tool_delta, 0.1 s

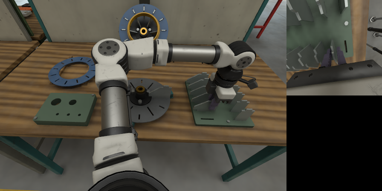R 274 445 362, 0 100 0, -4 0 -100, 18. Base. Camera 501, 0 73 68, 100 0 0

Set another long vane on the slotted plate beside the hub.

R500500500500500500482
